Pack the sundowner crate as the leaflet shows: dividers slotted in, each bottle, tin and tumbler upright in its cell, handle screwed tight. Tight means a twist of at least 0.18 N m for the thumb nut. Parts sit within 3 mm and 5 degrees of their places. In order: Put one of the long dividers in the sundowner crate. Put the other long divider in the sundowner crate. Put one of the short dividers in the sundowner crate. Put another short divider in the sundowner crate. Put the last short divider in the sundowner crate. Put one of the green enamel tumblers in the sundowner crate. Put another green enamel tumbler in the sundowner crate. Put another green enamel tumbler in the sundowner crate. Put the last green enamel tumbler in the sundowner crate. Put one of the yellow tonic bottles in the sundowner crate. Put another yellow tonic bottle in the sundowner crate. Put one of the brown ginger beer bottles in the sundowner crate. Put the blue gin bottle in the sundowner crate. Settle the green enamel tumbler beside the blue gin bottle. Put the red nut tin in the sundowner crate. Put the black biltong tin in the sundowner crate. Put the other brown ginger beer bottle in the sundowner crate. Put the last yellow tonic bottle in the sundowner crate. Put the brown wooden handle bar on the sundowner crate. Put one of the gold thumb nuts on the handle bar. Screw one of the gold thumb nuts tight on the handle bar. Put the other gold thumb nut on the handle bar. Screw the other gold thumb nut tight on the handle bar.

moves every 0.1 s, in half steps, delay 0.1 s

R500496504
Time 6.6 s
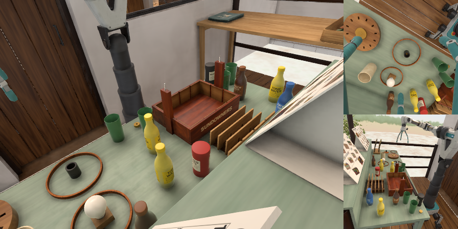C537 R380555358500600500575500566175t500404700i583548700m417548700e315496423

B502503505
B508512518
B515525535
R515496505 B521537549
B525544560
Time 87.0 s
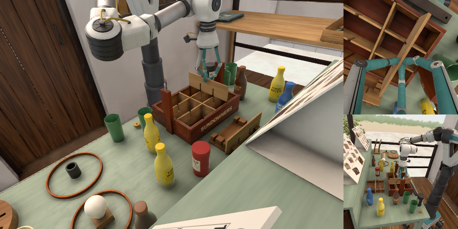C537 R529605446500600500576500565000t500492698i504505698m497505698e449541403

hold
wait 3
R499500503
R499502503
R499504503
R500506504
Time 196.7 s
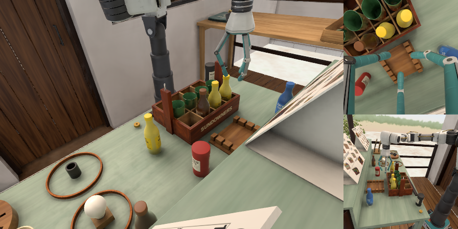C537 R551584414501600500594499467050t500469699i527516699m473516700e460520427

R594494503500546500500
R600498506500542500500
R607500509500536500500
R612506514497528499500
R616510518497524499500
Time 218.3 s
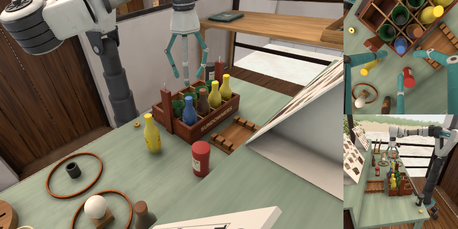C537 R506577402500600500581500442062t500461699i532519699m469518698e421522373

R459548567498508501500
R464562545
R470568528500502500500
R479568515
R485562509e477520500
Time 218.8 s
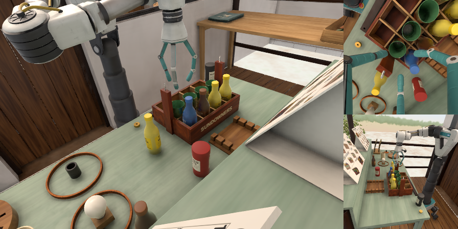C537 R497589415500600499578500438064t500461700i534520699m467519699e418528374

R491554505
R497550502
R497548499
R498548501
R497540499
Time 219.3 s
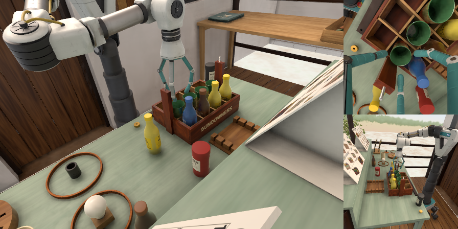C537 R495601415500600500578500438064t500461700i534520699m467519699e415533375

R496532500
R497516502
hold
hold
R499498503
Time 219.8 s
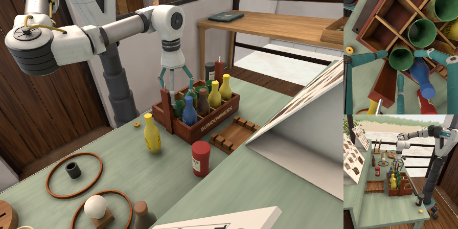C537 R495608415500600500578500438064t500461700i534520699m467519699e413535375

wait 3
R501500502
R502504503
R502508503
R502510503
R501512502
R499512503
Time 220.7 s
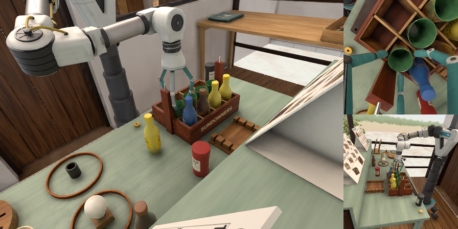C537 R495609415500600499578500438064t500461700i534520699m467519699e414536376

R499512503
R499510503
R499506503
hold
hold
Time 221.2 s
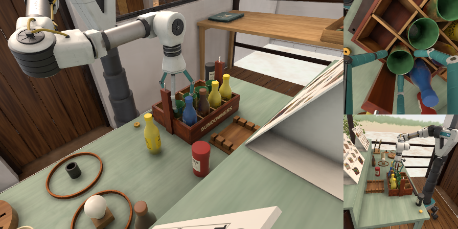C537 R496612415500600500578500438064t500461700i534520700m467519699e413537376

Rt500503500i498498500m502499500
Rt500505500i496497500m504498500
Rt500505500m504498500
R499498503t500505500i495498500m504498500
Rt500505500i495498500m504498500
Rt500500499i499500500m501500500
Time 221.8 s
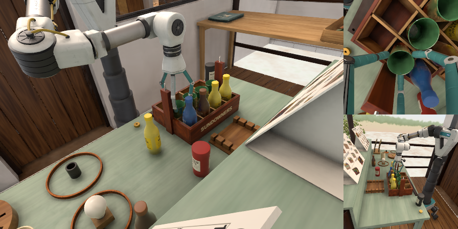C537 R495612415500600499578500438055t500467700i529517700m470517700e413537376

Rt500506498i492495498m508495498
Rt500513497i485490496m516490496
Rt500518496i478487494m522487494
R499496503i479487494m521488494
R499494503
R499492503
R499492506
R497492507
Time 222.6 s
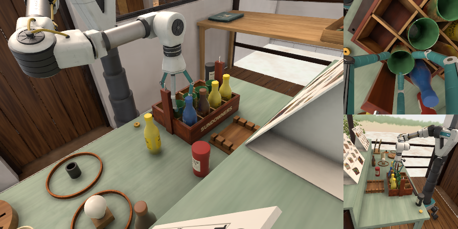C537 R496612415500600500578500438051t500468699i528517699m472516699e413537376

hold
R498496504
hold
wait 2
R498500504
R498502504i479486494
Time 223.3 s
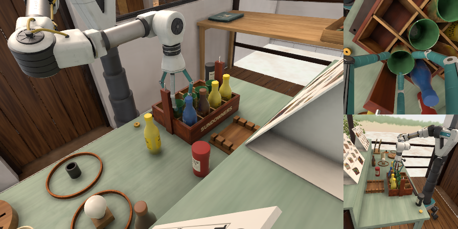C537 R495612415500600499578500438051t500468699i528517699m472516699e413537376

R498504504
R499504503
hold
Rt500512498i484489496m515491496
Rt500504499i495496499m505497499
Rt500499500i500501500m499500500
Rt500499500i501501500m499501500
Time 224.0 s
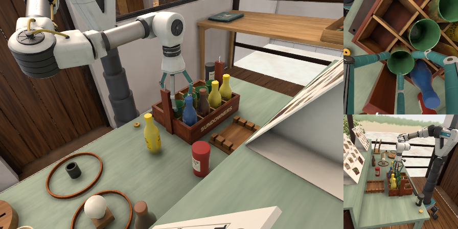C537 R495613415500600499578500438053t500467699i529516700m472516699e413538376

Rt500499500i502501500m499501500
Rt500498500i502501500m498501500
Rt500496500i504502500m496502500
Rt500496500m496502500
hold
hold
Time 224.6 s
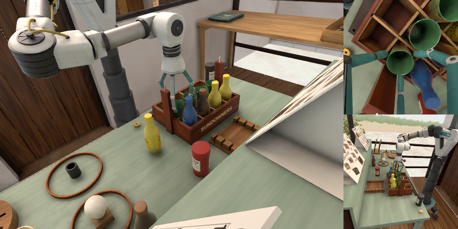C537 R495613415500600499578500438064t500462699i533519699m467519699e413538376

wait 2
R499494503
R498488504
R498482504
R499478503
R499476503
R501470502
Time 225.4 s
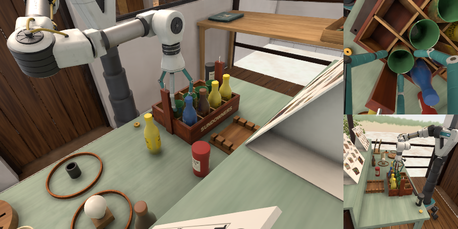C537 R495611415500600499578500438064t500461699i533519699m467519699e413537376

R502454503
R507434503
R508420505
R512416500e515460491
R522416482
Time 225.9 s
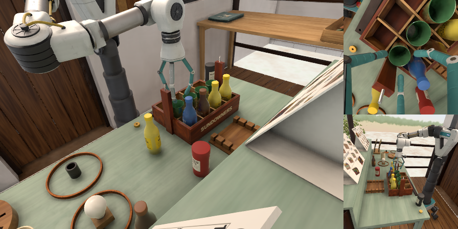C537 R496600415500600499578499438064t500461699i533519699m467519699e415533375

R535416457t500499500m499501500
R544428431
R547444408500498500500t500497500i502501500m498501500
R539474392500494500500
R531500382500492500500t500497500i503502500m497501500
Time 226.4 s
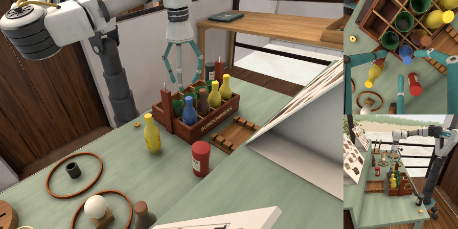C537 R503584404500600500578500438066t500460699i534520699m466520699e419524373

R526518378500492500500m497501500
R524524379497492499500t500498500i503502500m497502500
R521534386497492499500
R517542398497492499500e506502501
R510554414
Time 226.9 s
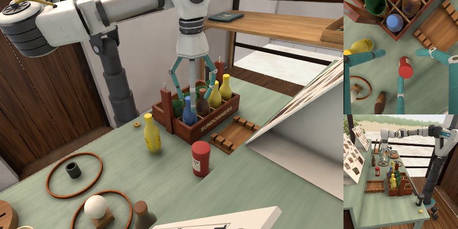C537 R510587378499600500582501443074t500457699i538522699m462522699e419523373

R506562426
R501570436
R500572446
R499566461
R501556476
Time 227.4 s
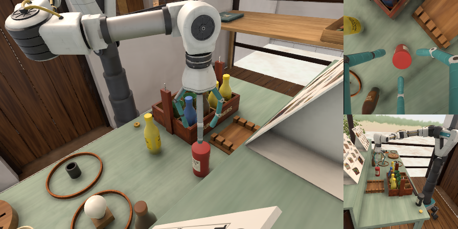C537 R512601360499600500583501445075t500456699i538522699m462522699e421526374

R501548490
R502544499
R499536503
R499526503
hold
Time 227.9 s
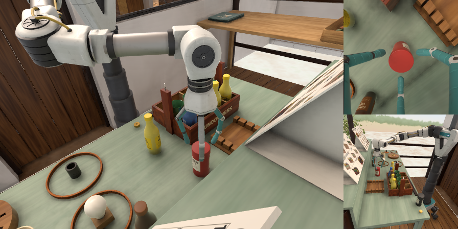C537 R512613357499600500583500445075t500456699i538522699m462522699e422531376

R498504504
hold
hold
R500496504t500502500i497498500m503498500
Rt500507500i491494499m509495499
Rt500504500i496498500m504498500
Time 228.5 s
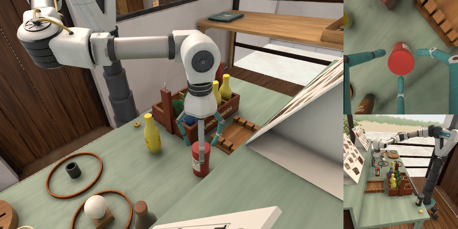C537 R512615357500600499583500445072t500458699i537521699m463521699e422532376

R500496504t500504500i496498500m504498500
Rt500504501i496498501m503498501
Ri496498500
Rt500505500i496497500m504498500
Rt500506500i496497500m504497500
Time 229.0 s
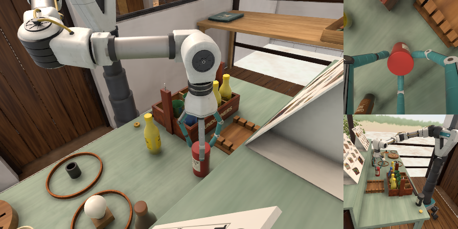C537 R512615357500600499583500445055t500465700i529517700m470517700e422532377

Rt500506500i496497500m501500500
Rt500506498i492496498m508495498
Rt500516495i479488493m522487493
Rt500526491i467481487m534480487
Rt500527491i465480486m536479486
hold
Rt500525493
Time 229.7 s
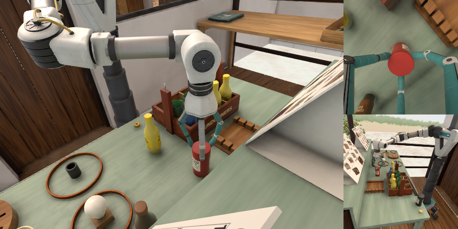C537 R512615357500600499583500445049t500470698i526516699m472517699e422532377

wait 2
R499480503
R499460503e500478496
R498430501
R498412504
R500402507
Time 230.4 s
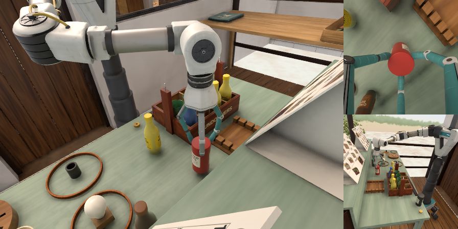C537 R512608357500600499583500445049t500470698i526516699m472517699e422529376

R499402514
R503396528
R507392545
R511388559e514460496
R514392569
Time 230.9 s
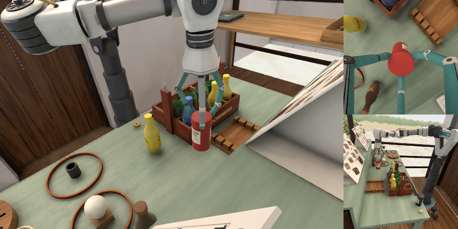C537 R513586362500600499583500445049t500470698i526516699m472517699e421522373

R515394573
R511400580
R509412591i465481486m536478486e523458503
R507428604e520454502
R506452616e521452504
